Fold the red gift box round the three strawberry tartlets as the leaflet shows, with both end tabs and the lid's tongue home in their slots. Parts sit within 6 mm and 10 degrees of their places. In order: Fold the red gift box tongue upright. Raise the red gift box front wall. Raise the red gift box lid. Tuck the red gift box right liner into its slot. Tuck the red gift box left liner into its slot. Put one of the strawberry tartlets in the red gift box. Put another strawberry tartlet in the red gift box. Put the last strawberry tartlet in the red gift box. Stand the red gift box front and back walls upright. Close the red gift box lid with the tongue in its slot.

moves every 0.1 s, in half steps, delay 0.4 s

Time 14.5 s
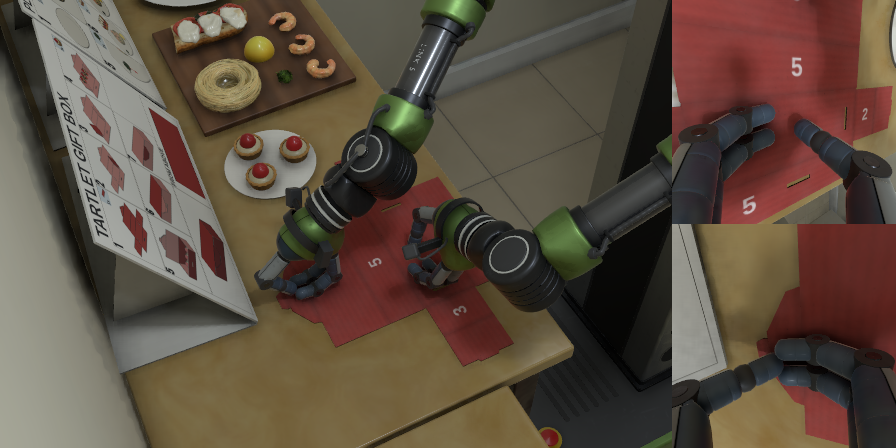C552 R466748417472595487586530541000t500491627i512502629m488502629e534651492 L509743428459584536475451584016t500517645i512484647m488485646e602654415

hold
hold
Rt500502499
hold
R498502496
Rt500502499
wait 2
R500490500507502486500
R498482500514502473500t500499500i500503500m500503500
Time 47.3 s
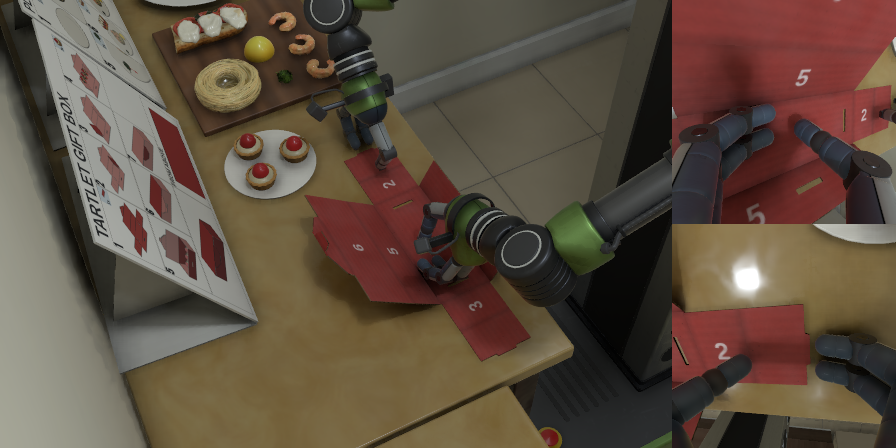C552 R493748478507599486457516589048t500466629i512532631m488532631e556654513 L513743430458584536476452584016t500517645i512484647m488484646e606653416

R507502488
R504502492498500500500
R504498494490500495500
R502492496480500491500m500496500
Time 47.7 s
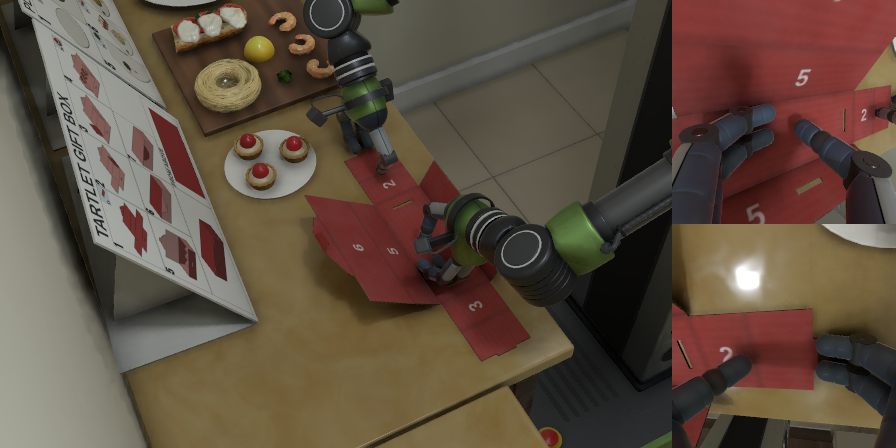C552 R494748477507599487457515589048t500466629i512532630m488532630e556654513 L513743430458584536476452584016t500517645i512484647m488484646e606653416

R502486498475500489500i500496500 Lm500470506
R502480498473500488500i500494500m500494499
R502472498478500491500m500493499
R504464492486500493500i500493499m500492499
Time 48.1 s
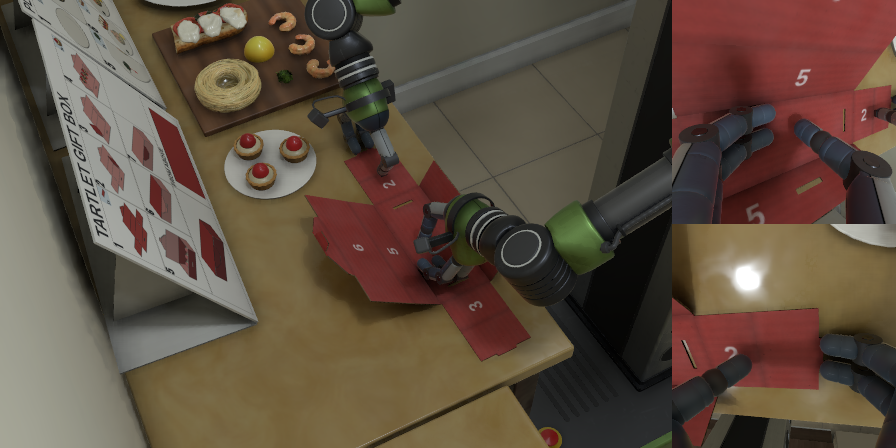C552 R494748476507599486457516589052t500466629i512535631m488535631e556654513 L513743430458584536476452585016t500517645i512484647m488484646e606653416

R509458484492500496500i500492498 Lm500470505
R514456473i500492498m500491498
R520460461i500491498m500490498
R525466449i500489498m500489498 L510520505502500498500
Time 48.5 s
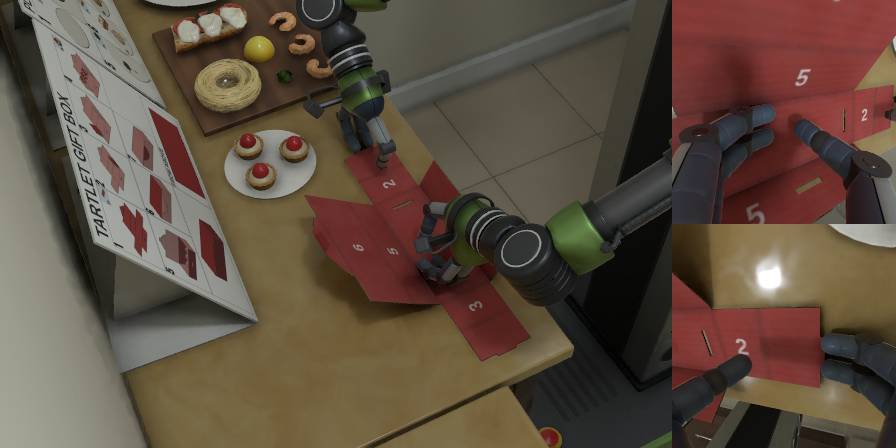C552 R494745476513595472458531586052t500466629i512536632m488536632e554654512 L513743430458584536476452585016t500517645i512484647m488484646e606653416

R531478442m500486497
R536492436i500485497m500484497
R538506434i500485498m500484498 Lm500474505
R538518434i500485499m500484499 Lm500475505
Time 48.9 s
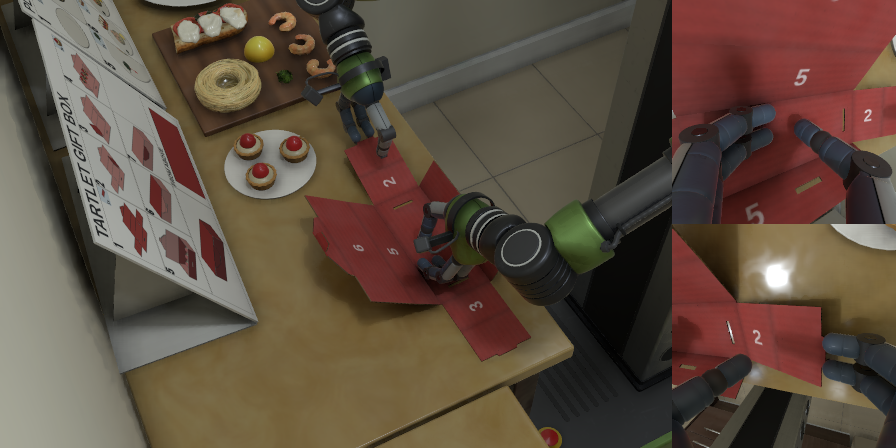C552 R495738474514594470459533585054t500466629i512538631m488538631e557653512 L513743430458584535476452585017t500517645i512484647m488483647e606653416

R533526446i500485501m500484501 Lm500477505
Lm500478506
Ri500486503m500484503 Lm500479506
Ri500486504m500484504 Lm500480506
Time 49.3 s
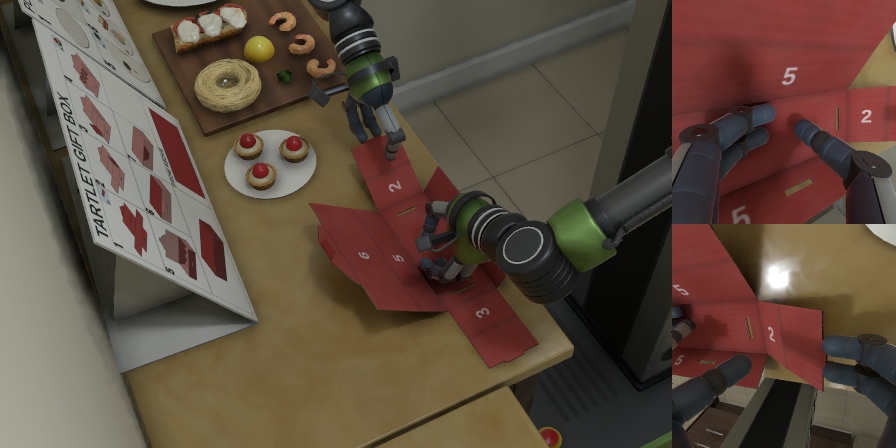C552 R498733467513595472459531586052t500466629i512536628m488536628e561653515 L514742430459584535476453585018t500517645i512484647m488479647e606653416

Ri500496503m500494503 Lm500479506
Ri500507501m500501502
Ri500509500m500505501
R498498506i500508500m500506501 Lm500474506
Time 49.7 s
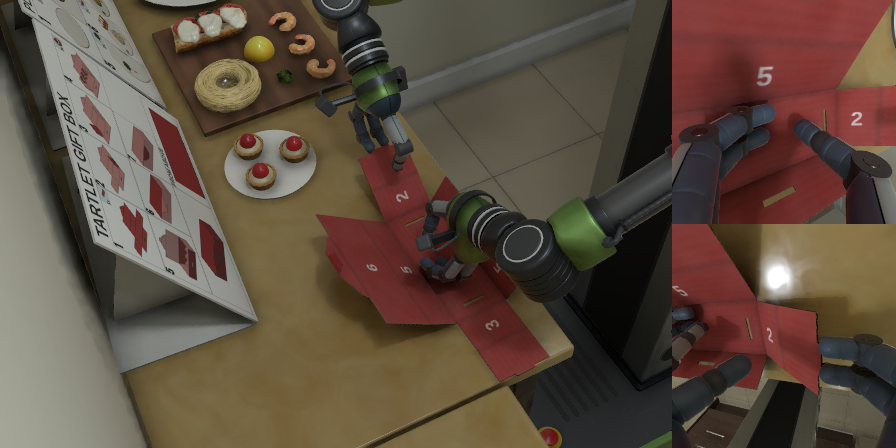C552 R501734462514595471458532585045t500466629i512529628m488529628e561653516 L514742430459585535476453585017t500517645i512484647m488481646e607653416

R498498508m500506500 Lm500474506
R496498508m500505499
R496500508m500504499
Rm500503499
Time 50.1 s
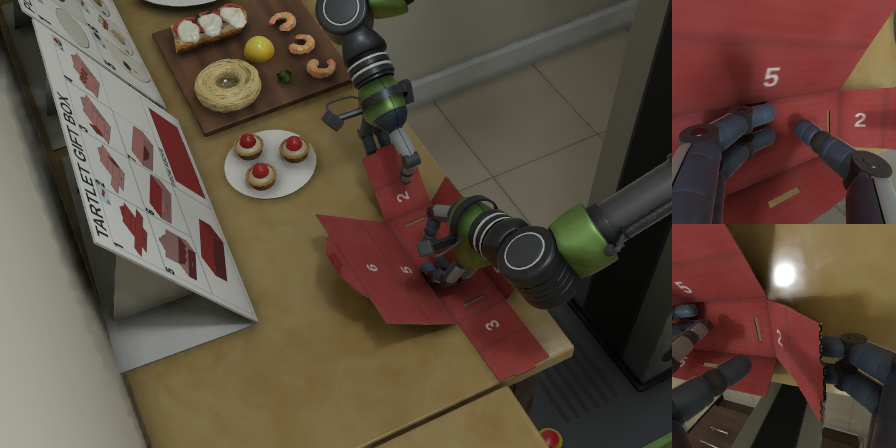C552 R502736459515594470459534585042t500466629i512528631m488524632e560653516 L514743429459584536476452584015t500517645i512484647m488485646e607653416

Rm500503499
Rm500501499
hold
Rm500499500
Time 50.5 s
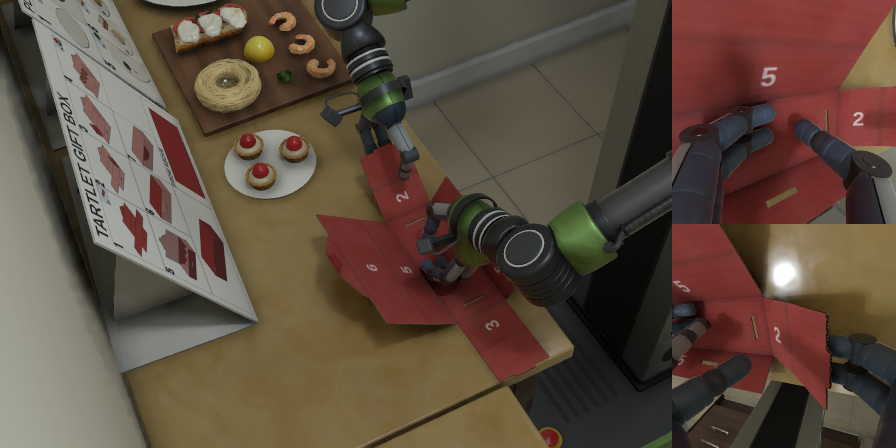C552 R502736461515594469459534584048t500466629i512532631m488531631e561653516 L514743429459584536476453585016t500517645i512484647m488484647e607653416

R498502502504500500500t500505500i500495500m500494500 L502520506m500475506
R496510508516498507500 L506518498502498502500
R493516512529498514500t500505500 L511518489
R495520510543498520500t500505500i500495500m500495500 L515516481502496500500
R500516504551500525500t500505500i500495500m500495500 L519514475
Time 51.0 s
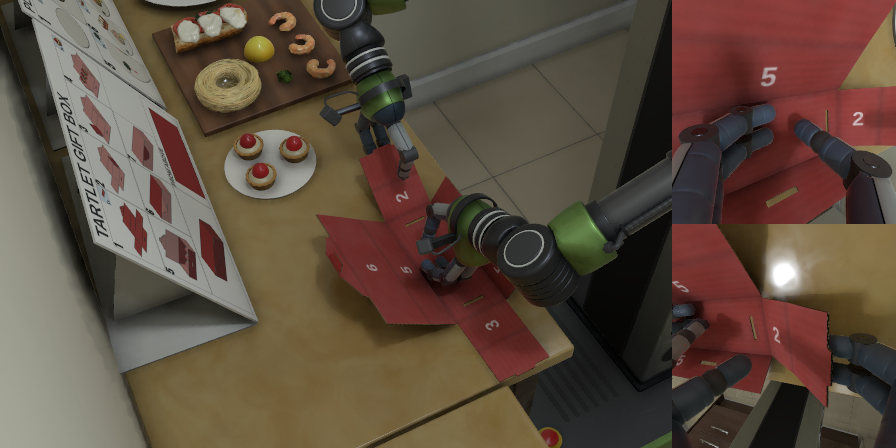C552 R502736461515594469459534584049t500466629i512532631m488533630e561653516 L514743429459584536476453585016t500517645i512484647m488484647e607653416

R502514498555500527500t500503499i500498499m500498500 L522512469500496500500m500468505
R504512496554500529500t500508496i500494497m500494498 L522510469m500466505
R502512496554500529500t500512493i500491496m500491496 L515510477m500465505
R500512496551500527500t500510495i500492497m500492497 Lm500464505
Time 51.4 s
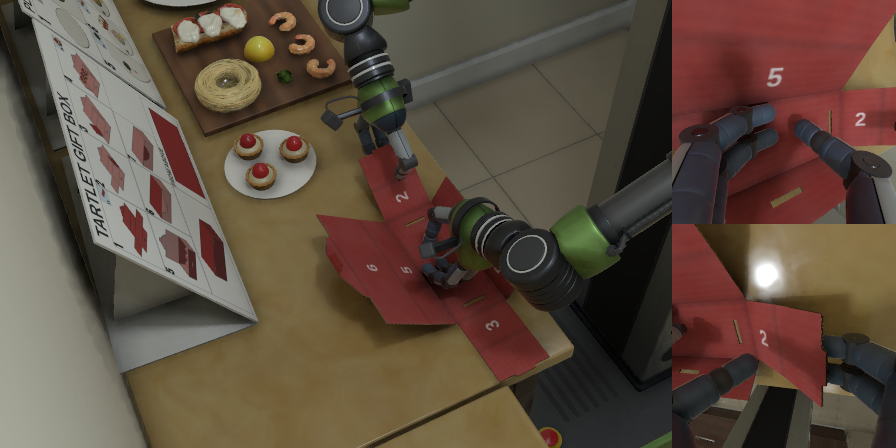C552 R501738463510598483457520588038t500472630i512527631m488527631e561653517 L514743428459584536475452584014t500517645i512484647m488489646e606653417

R498514500535500518500t500495504i500502502m500502502 L504514494m500464504
R496516504520500509500t500491506 Lm500464504
R495520510t500490506i500506503m500505503 Lm500463504
R495520510502500502500t500491504i500504501m500503501 Lm500462504
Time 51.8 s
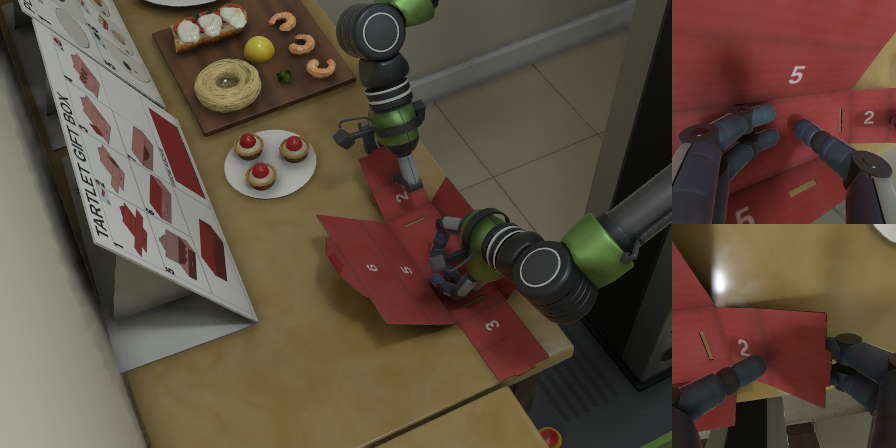C552 R501741464494599514456484588023t500481626i512521629m488521629e559653522 L517743423458583535474451583014t500517645i512484647m488489647e607653418

R495522510502500502500t500493503 Lm500461504
R498518508 Lm500460504
R502514498506500502500 L504514498m500460504
R507506490508500504500 Lm500459504
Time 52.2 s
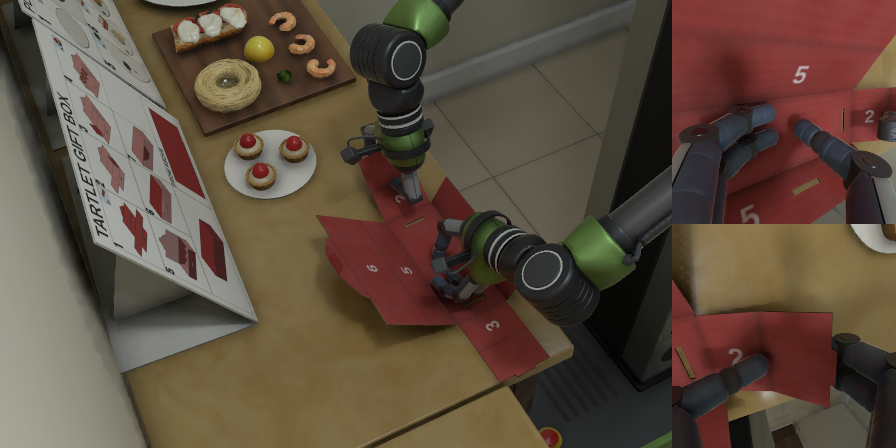C552 R500743465486594530458467585027t500479628i512522631m488523631e556653521 L517743423458584535474452583014t500517645i512484647m488488646e607653418

R507502486i500499500m500500499 Lm500458504
R505500490504500502500t500498501m500499499
Rt500502499i500498499m500497499 Lm500457504
Rt500505497i500496498m500495498 Lm500456504
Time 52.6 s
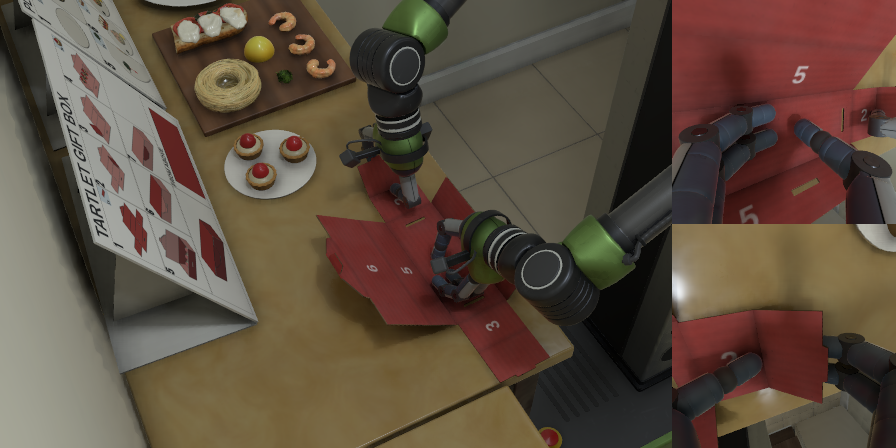C552 R499746466485594531458466584033t500474630i512525631m488524632e555653521 L517743423458584535474452583014t500517645i512484647m488487645e607653418

Rt500507497i500495498m500494498
Lm500455504
Lm500454504
Rt500501501m500498500
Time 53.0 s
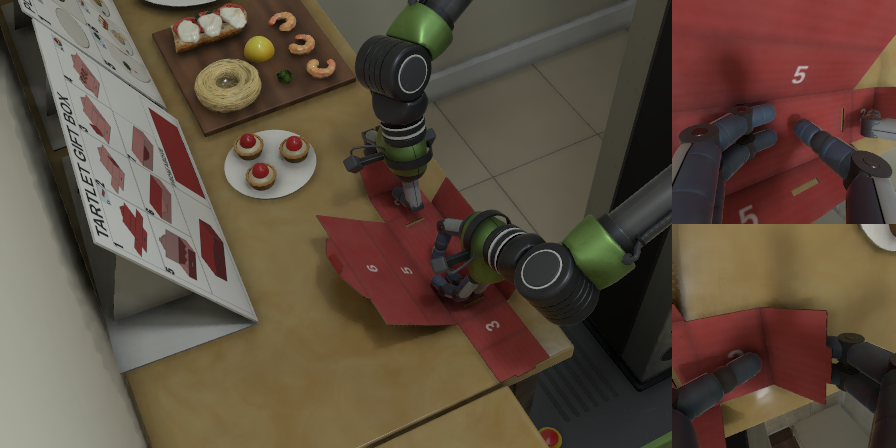C552 R500746465483593533459463583033t500474630i512525631m488525631e554653520 L517743423458584535474452583015t500517645i512484647m488487645e607653418

R502502494t500500501i500499500 Lm500454503
R502502492t500499501 Lm500453503
R503502490t500498501
Rm500499500 Lm500453503
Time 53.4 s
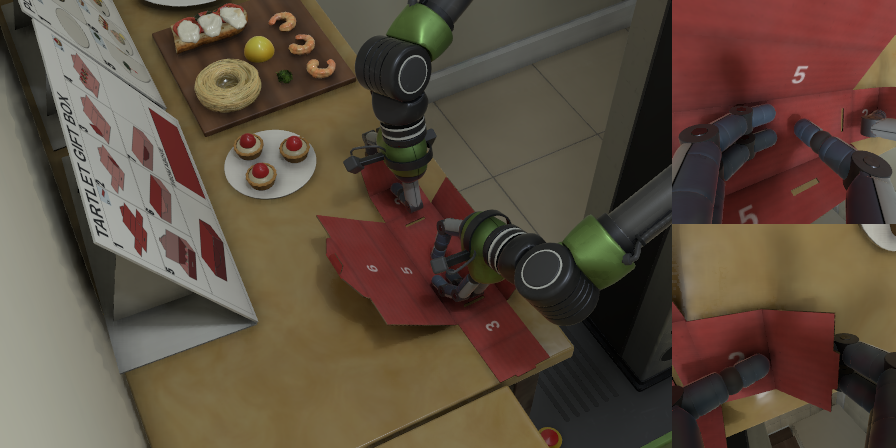C552 R500746465483593533459463583023t500481627i512521630m488520630e554653520 L517743423458584535474452583015t500517645i512484647m488487645e607653418

Rt500498502
Ri500500501
Rm500499500
Rt500498501
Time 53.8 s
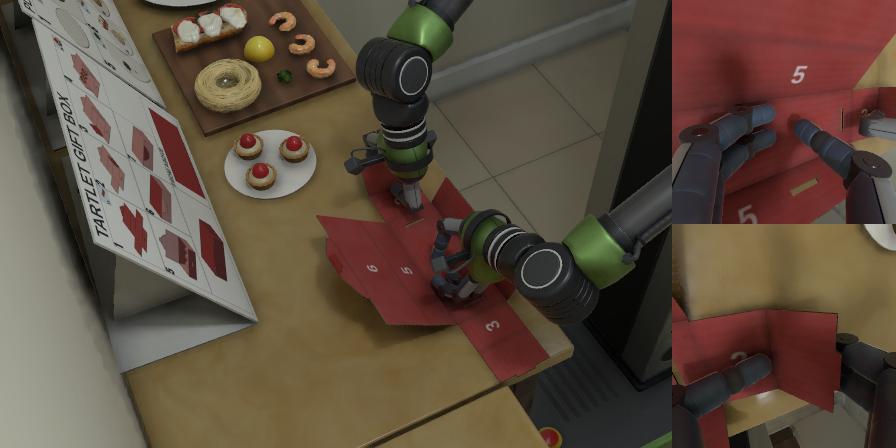C552 R500746464483593533459463583022t500482627i512521630m488520630e554653520 L517743423458584535474452583015t500517645i512484647m488486645e607653418

R502502496504500500500t500499500i500498499m500498499
R502504492508500502500t500502499i500496498m500496498
R505506486514500505500t500505497i500494497m500494497
R507506484516500507500m500493497
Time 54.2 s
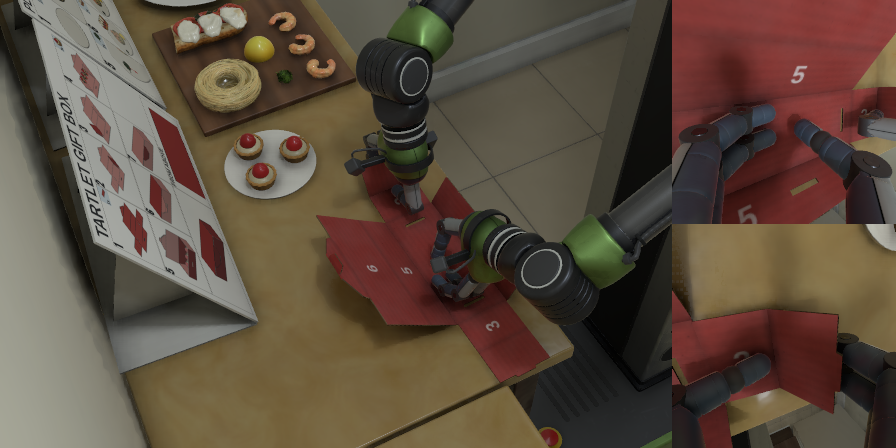C552 R500746464483593533459463583022t500481628i512521631m488521631e554653520 L517743423458584535474452583015t500517645i512484647m488486645e607653418

R507506484514500507500t500505498i500494498m500493498
R505504488510500505500t500503500
Ri500495499
Rt500502501m500495499
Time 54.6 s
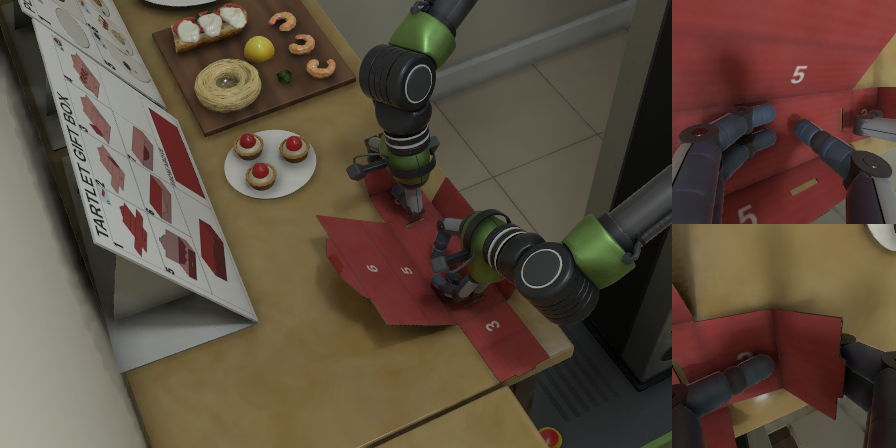C552 R501747463482591537459458581016t500485626i512518629m488518630e552654519 L517743423458584535474452583015t500517645i512484647m488486645e607653418

Rt500502500i500496499m500495499
Rt500502500i500496499m500495499
Rt500502500i500496500m500495499
Rt500502500i500496500
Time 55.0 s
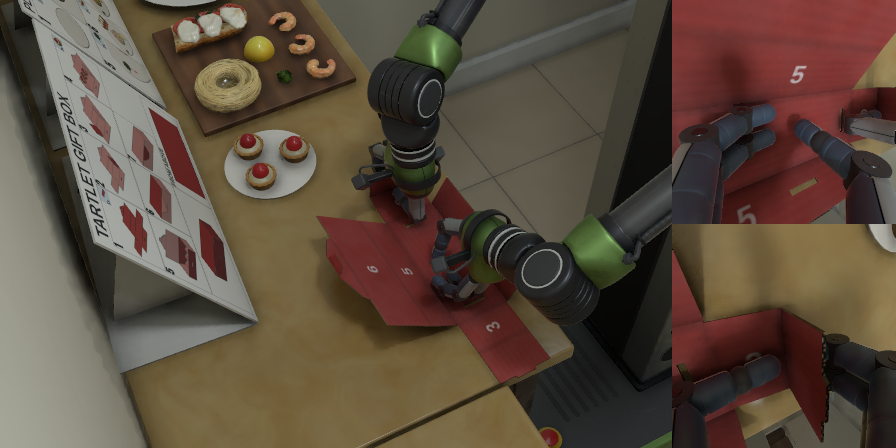C552 R501747462480588542460453579008t500489625i512514628m488514629e550654517 L517743423458584535474452583015t500517645i512484647m488486646e607653418

Rt500502500m500495499
Rt500503500i500496499
Ri500496499m500495499
hold
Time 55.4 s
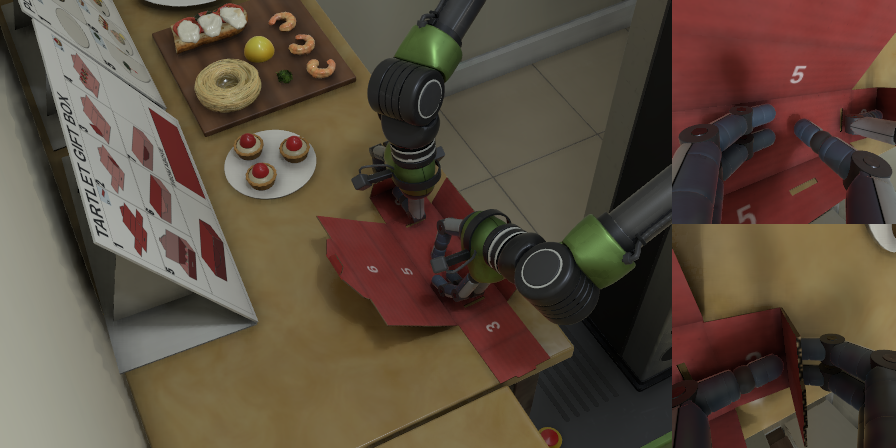C552 R501747462480588542460453579003t500491625i512511628m488511629e550654517 L517743423458584535474452583015t500517645i512484647m488486646e607653418

R500500496496500500500i500498499m500497499
R500500494486500493500t500500499i500500499m500500499
R502498494475500489500t500499500i500502500m500502500
R502498492467498484500t500497500i500503500m500503500
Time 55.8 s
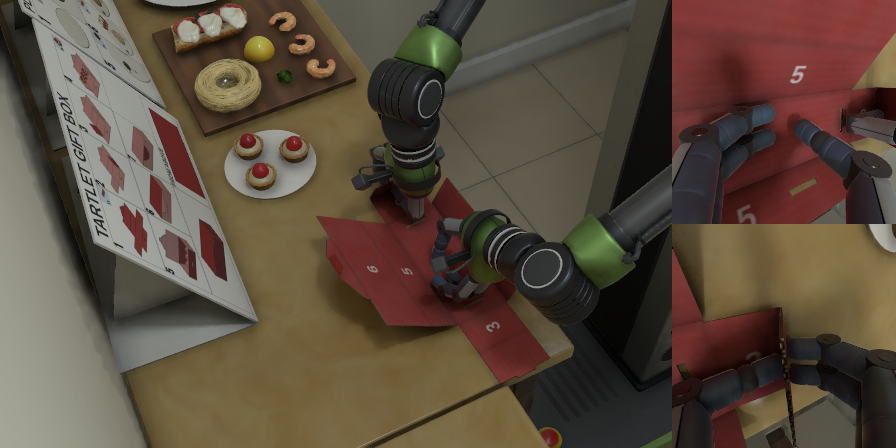C552 R501747462480588542460453579000t500493626i512509629m488509629e550654517 L517743423458584535474452583015t500517645i512484647m488486646e607653418

R502496494459498480500t500496500i500503500m500503500
R500498498449498475500t500493501i500505500m500505500
R498496504440500471500t500490502i500508500m500508500
R496498508434500466500t500491503i500509501m500508500
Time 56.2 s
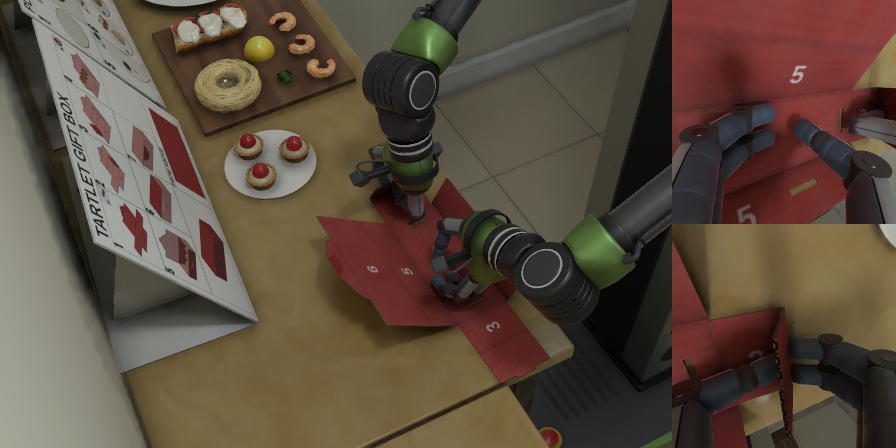C552 R502747461483592534459462583001t500493626i512511629m488511630e551654518 L517743423458584535474452583015t500517645i512484647m488486646e607653418

R494496508438502470500t500493502i500508501m500507500
R494496502457502480500t500496502i500502501m500502501
Ri500499500m500499500
R498500498494500498500
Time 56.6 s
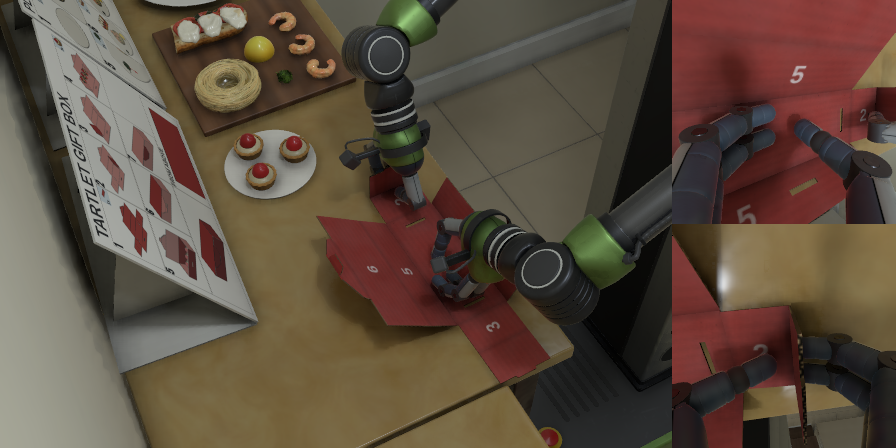C552 R502747461498600505454494589017t500484627i512518629m488518630e557653520 L517743423458584535474452583015t500517645i512484647m488486646e607653418

Ri500498500m500499500
hold
R500500498t500497500i500501500m500502500
R500494494496500498500t500489500i500510500m500510500
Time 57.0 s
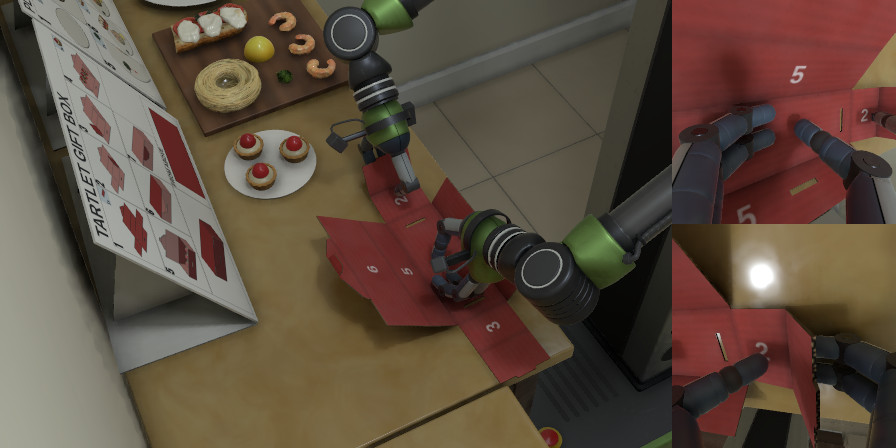C552 R502746461510598481456521587025t500479629i512522630m488522630e557653516 L517743423458584535474452583015t500517645i512484647m488486646e607653418

R503484490488500493500t500481510i500519510m500518510
R505478486482500491500t500482512i500518512m500518512
R505476484480500491500m500512510
R505482488484500493500
R502488492
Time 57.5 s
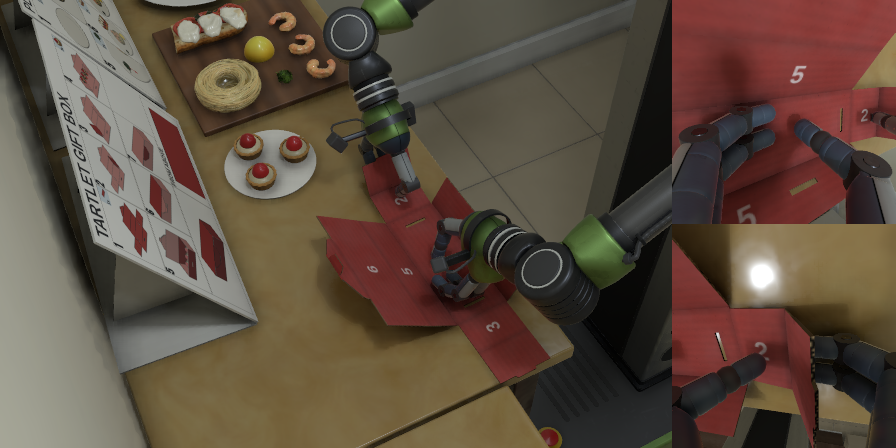C552 R502747461510598481456521587030t500476629i512523630m488523630e557653516 L517743423458584535474452583015t500517645i512484647m488486646e607653418

R505496490
R509498482
R511492479
R511482481
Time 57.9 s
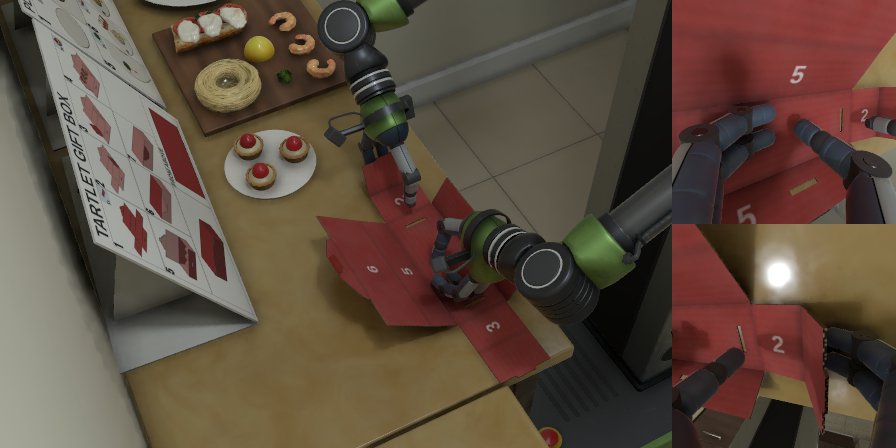C552 R502743459514595471457532585066t500458641i512541642m488541642e557653515 L517743423458584535474452583015t500517645i512484647m488486646e607653418

R509472482
R507466482
R509464478496500498500
R511464477490500493500
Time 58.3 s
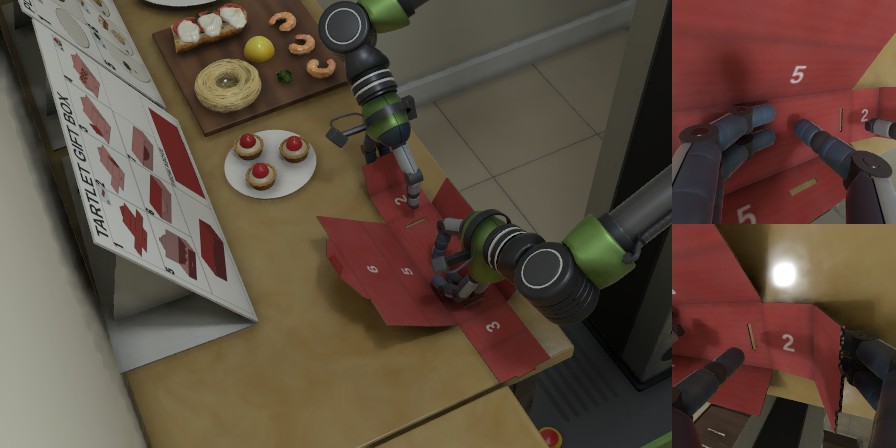C552 R504742457515594470457534584066t500458641i512541642m488541643e558653516 L517743423458584535474452583015t500517645i512484647m488486646e607653418

R514464473484500491500
R514466471479500489500
R509474476480500491500m500499500
R505484486
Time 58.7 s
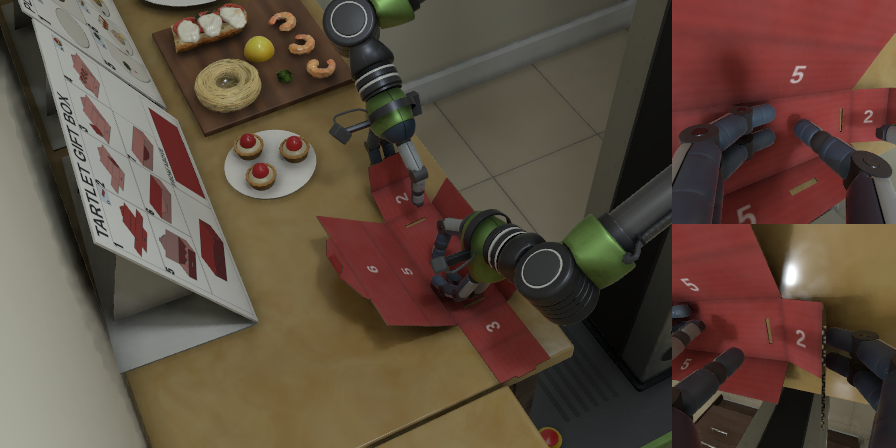C552 R505737454515594470458534584067t500458641i512541642m488541643e560653517 L517743423458584535474452583015t500517645i512484647m488486646e607653418

R493490512488500493500
R480488541484500491500
R466482570480500495500m500498500
R459478588480500501500m500499500
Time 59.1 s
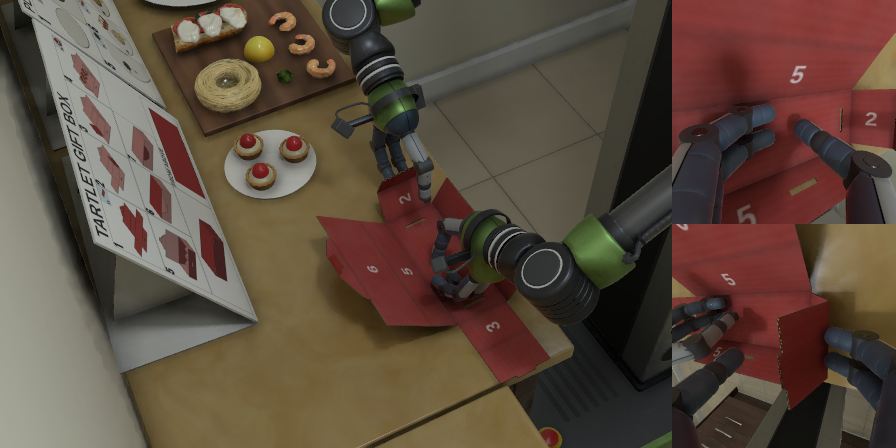C552 R507731450520590460460544580067t500458641i512541642m488542643e560653518 L517743423458584535474452583015t500517645i512484647m488486646e607653418

R466482574486500503500
R479490545
R493496516498498502500
hold
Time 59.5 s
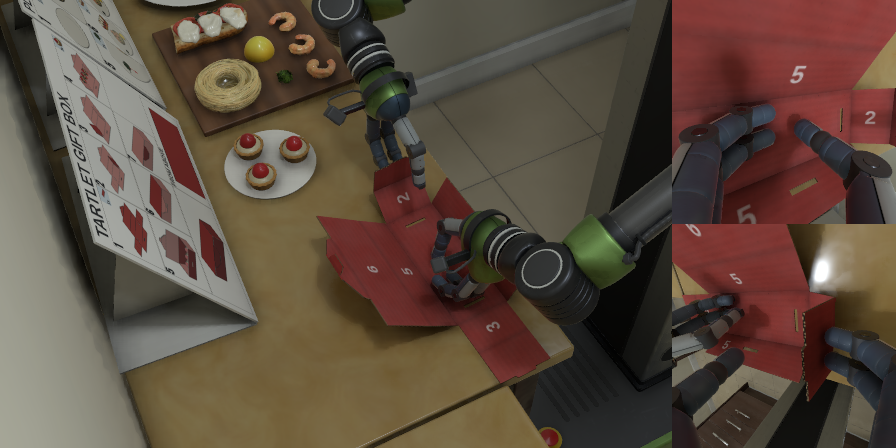C552 R505729455524585453462553576067t500458641i512541642m488541643e559653515 L517743423458584535474452583015t500517645i512484647m488486646e607653418

hold
R500500498
R496510506t500506492i500494492m500494492
R482538527504498500500t500512488i500488488m500488488
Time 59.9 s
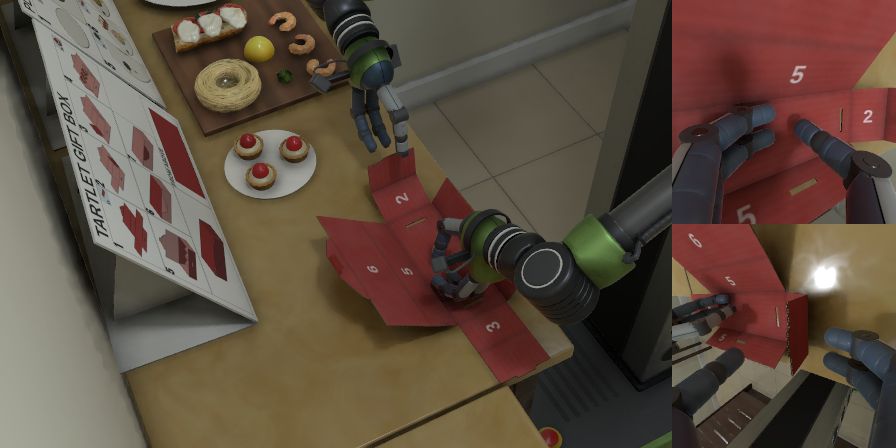C552 R500726464522582447461558572066t500458641i512541642m488541643e558653512 L517743423458584535474452583015t500517645i512484647m488485646e607653418

R474566541t500512489i500488489m500489489
R478578529506498496500t500511494i500490494m500490494
R494572506504500494500t500509498i500491498m500491498
R509550478502500492500i500495500m500495500
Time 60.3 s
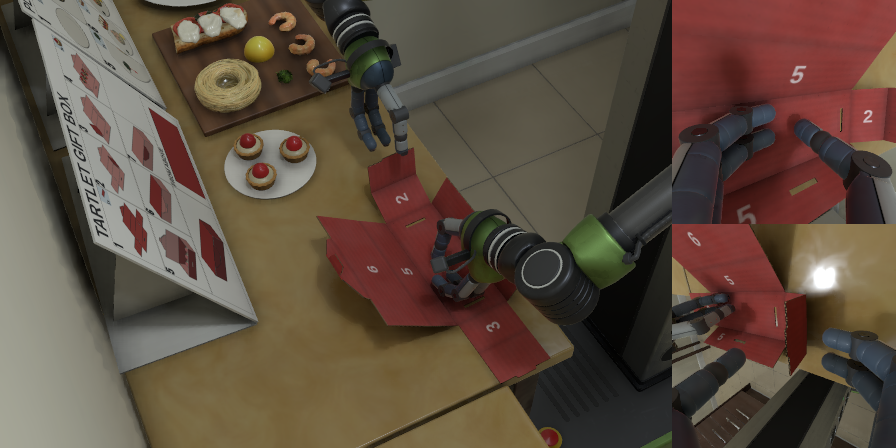C552 R500727465522582447460557572059t500461638i512537639m488537639e558653512 L517743423458584535474452583015t500517645i512484647m488485646e607653418

R518530465497500490500t500506497i500496498m500495498
R521510455492500492500t500504500i500496500m500496500
R521500455488500491500t500504500i500496500m500495500
R521492455486500491500i500496501m500496501
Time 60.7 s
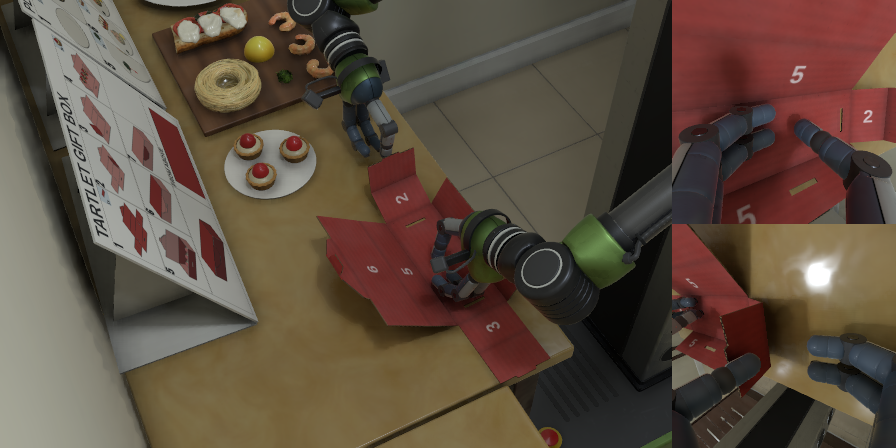C552 R497739469524582449461557572032t500475629i512524630m488524631e548654511 L517743423458584535474452584015t500517645i512484647m488485646e607653418

R520486457486500493500t500502500i500499500m500498500
R520482459t500508496i500493497m500493497
R520480461500500500500t500513492i500490495m500490495
R520480461510500505500t500510494i500491496m500491496
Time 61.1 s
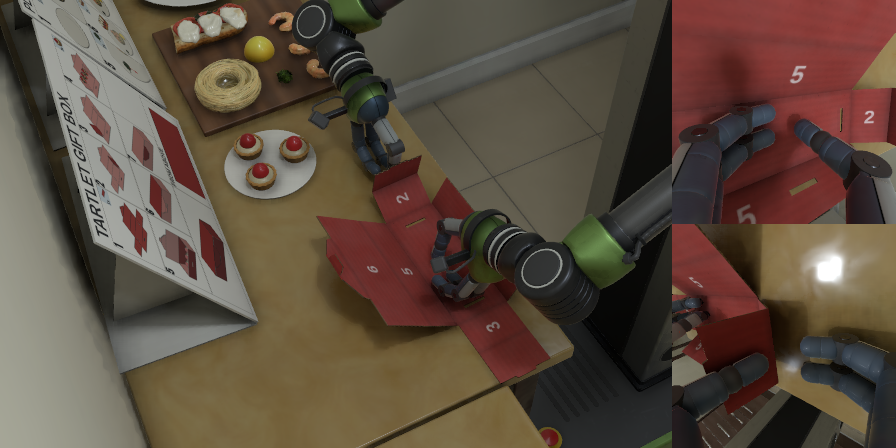C552 R500741462529579445464562570022t500480629i512520630m488519630e545654511 L517743423458584535474452583015t500517645i512484647m488485646e607653418

R520486461516500509500t500493505i500503503m500504503
R520494459521500511500t500487509m500507504
R520502461525500513500t500489507i500507505m500509505
R516512469533500516500i500507505m500509505
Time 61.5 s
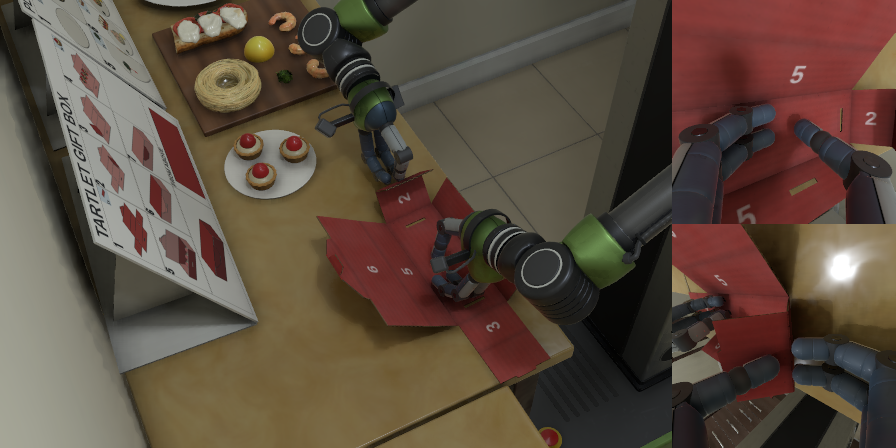C552 R504738456530576443465565567004t500490623i512512627m488511627e547654511 L517743423458584535474452584015t500517645i512484647m488485646e607653418

R511520479539500520500t500499500i500508506m500511506
R507524486543500522500t500501500i500510507m500512507
R507526490543500522500i500511508m500514508
R504528492539500520500i500513509m500515509
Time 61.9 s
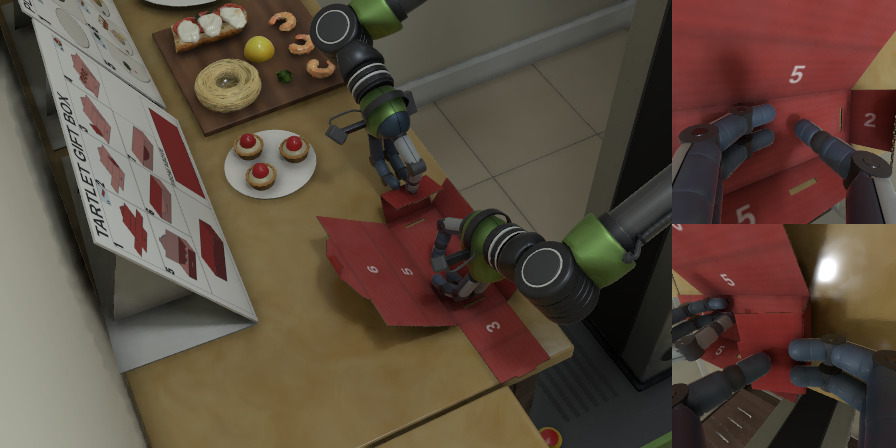C552 R507736450525585453461553575013t500481630i512512627m488511627e554654514 L517743423458584535474452584016t500517645i512484647m488485646e607653418

R504530494533500516500i500513509m500517509
R502534496529500514500i500513510m500517510
R502536498527500512500i500512510m500516510 Lm500456503
R498530496523500511500i500502502m500504503
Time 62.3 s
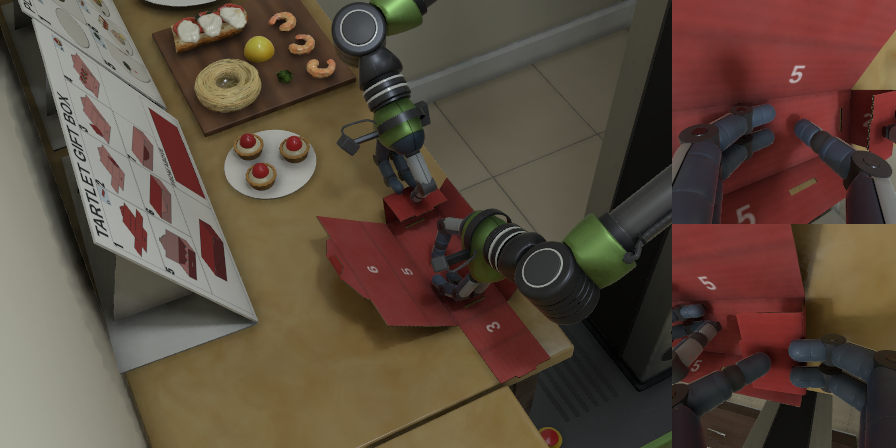C552 R507737449513596475455528585014t500481630i512513626m488512626e558653518 L517743423458584535474452584016t500517645i512484647m488485646e607653418

R500522498518500509500i500495497m500497500
R500522498512500507500i500492495m500494497
R500520496508500504500m500493497
Rm500493497
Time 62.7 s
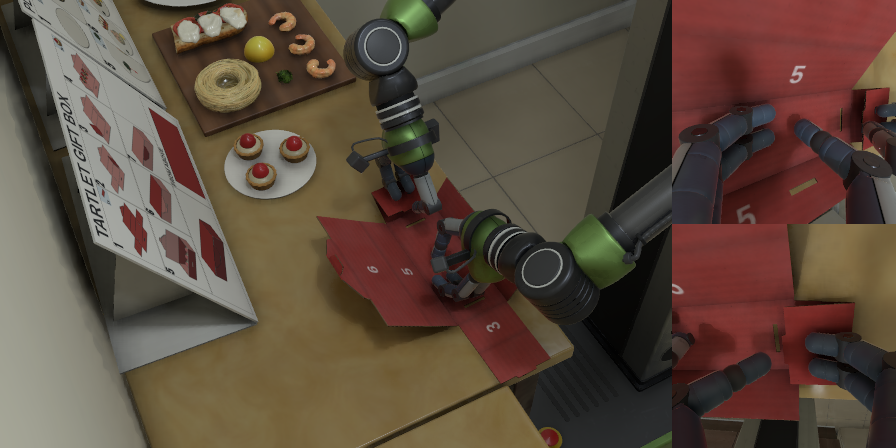C552 R508742449504600493454508588028t500482630i512526636m488528636e557653520 L517743423458584535474452584015t500517645i512484647m488485645e607653418

Rm500494497
Rm500495498
Lm500456503
hold
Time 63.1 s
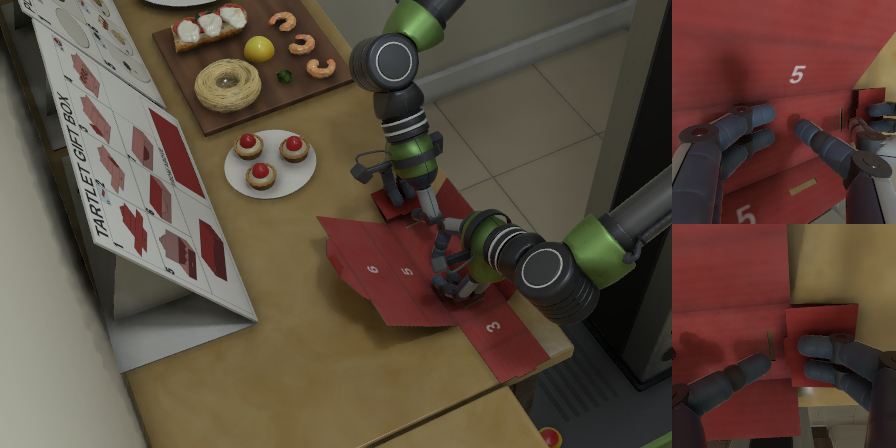C552 R507745449500600500454500589021t500482630i512518631m488522633e555653520 L517743423458584535474452583016t500517645i512484647m488485646e607653418

Rt500499500i500501500m500502500
R500490504490500495500t500490500i500510500m500511500 L506516496500498500500
R497472510477500489500t500482504i500522504m500519505 L508516492
R491464522469500484500t500481511i500527511m500519511 L511516491
R482466531469500484500i500524511 L515516491500498500500m500457504
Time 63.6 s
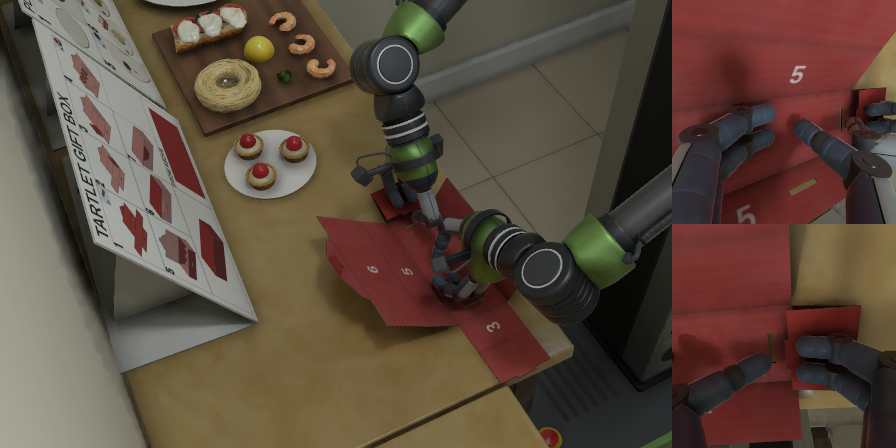C552 R507745449500600500454500589018t500482630i512518631m488516631e554653519 L517743423458584535474452583016t500517645i512484647m488485645e607653418

R478478539473500486500t500491507i500513508m500508507 L515518491
R476488543475500487500i500500503m500508505 L517518491500496500500
R480502537477500487500t500498501i500494501m500505502 L516518493
R484518527479500489500m500501500 L514516495
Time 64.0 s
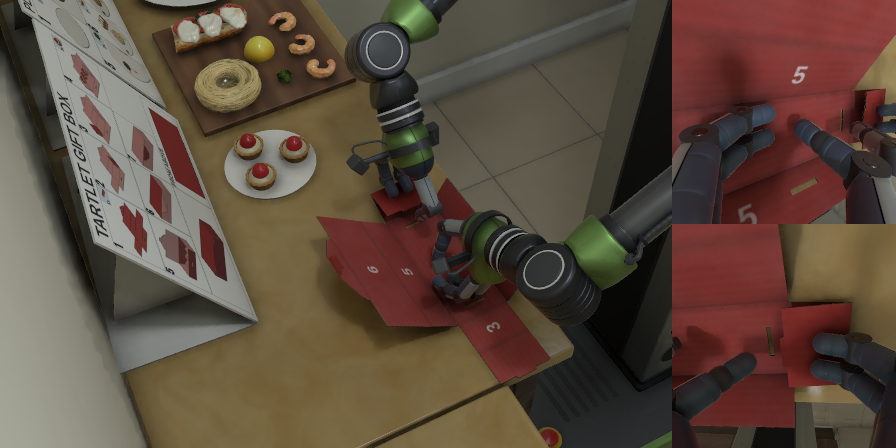C552 R507742450505599491454511588050t500466635i512535636m488532636e557653520 L517743422458584535473452583016t500517645i512484647m488485645e607653418

R493522516484500491500i500496500
hold
R500506500
hold
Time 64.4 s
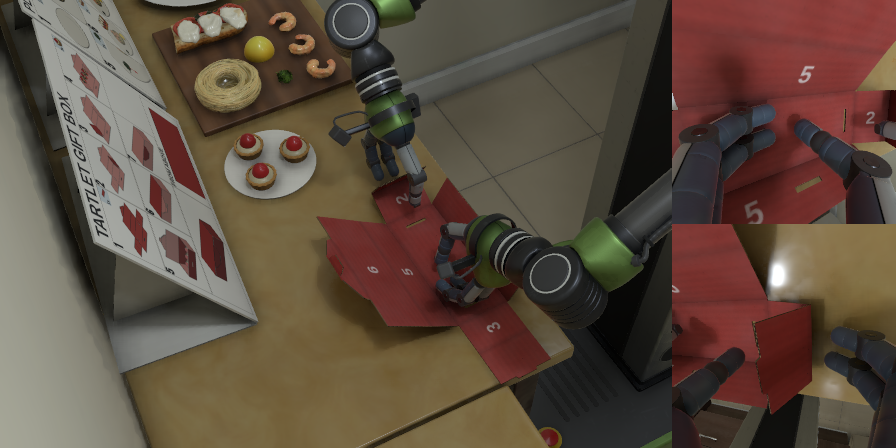C552 R503739457513596475456528585069t500458641i512545643m488543644e559653517 L518743421457583534471451583015t500517645i512484647m488486645e608653419

hold
hold
R505498490498500500500
R509498480
